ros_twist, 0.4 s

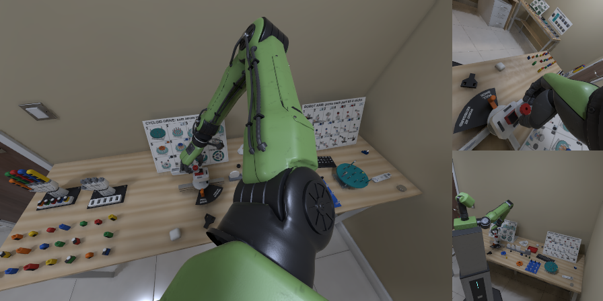R 408 -310 193, 5 -12 -99, 40 91 -9, 31, tips 14 24 125, 24 70 125, 6 70 126, -10 40 66. Base. Head -58 50. Camera 91 -66 756, 34 -54 -77, -85 -53 0

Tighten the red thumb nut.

twist: {linear: {x: -0.003, y: -0.003, z: 0.001}, angular: {x: 0.04, y: 0.01, z: 0.00}}
gripper: {position: 0.005}
thumb: {thumb_x: 0.001, thumb_y: 0.022, thumb_z: 0.000}
index: {index_x: 0.000, index_y: -0.024, index_z: 0.000}
middle: {middle_x: 0.000, middle_y: -0.025, middle_z: 0.000}
ring: {ring_x: 0.000, ring_y: 0.000, ring_z: 0.000}
cmd_vel: {linear: {x: 0.000, y: 0.000}, angular: {z: 0.000}}
head: {pan: 0.00, tilt: 0.00}
